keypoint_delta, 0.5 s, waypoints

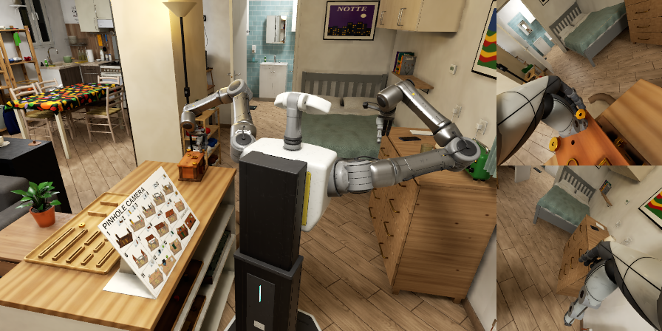R 609 481 1350, 0 100 0, 49 0 87, 104, tips 9 -10 133, 25 112 135, 7 113 135, -11 113 131. L -270 690 1694, -1 100 0, -35 0 -94, 17, tips 16 -35 134, 25 -69 135, 6 -68 135, -11 -47 60. Base. Camera 808, 0 42 91, 100 0 0

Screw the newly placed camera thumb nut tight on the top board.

R500500500500501501500501501 L496500501495500527511499472t498492497i499505499m500506498r500501500 B500500500
